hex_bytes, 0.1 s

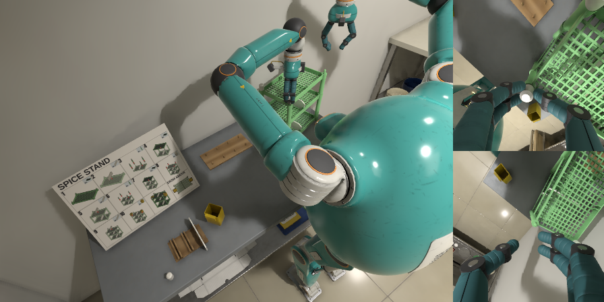R 349 507 911, -1 100 0, -96 -1 27, 28, tips 0 -23 145, 12 22 146, -12 22 147. L 163 606 756, -1 99 -14, 26 14 95, 13, tips 0 15 144, 12 -12 146, -12 -16 147. Base. Camera 883, -9 76 65, 99 12 0

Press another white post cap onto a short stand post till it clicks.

800800800800800800C74800800800800800800800800800800800800800800800DA18008448038007AF8028007C07FD800800800
